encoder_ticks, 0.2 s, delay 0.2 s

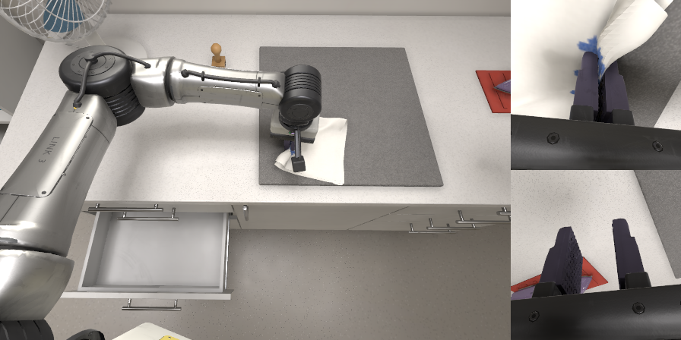R joints 103 56 -96 88 -83 95 -146, 562 -379 1105, 0 0 -100, 3 100 0, 30. L joints 80 21 -90 97 80 -85 85, 503 26 936, 1 -3 -100, -14 99 -4, 3. Torso joints 335. Base. Camera 213 18 1458, 34 12 -93, 32 -95 0
3223,2682,956,3049,1106,3130,389,30,2958,2288,1021,3155,2961,1078,3010,3,335,0,0,2048

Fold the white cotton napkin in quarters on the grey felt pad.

3224,2683,956,3050,1106,3130,388,30,2955,2264,1021,3134,2959,1078,3013,0,334,0,0,2048
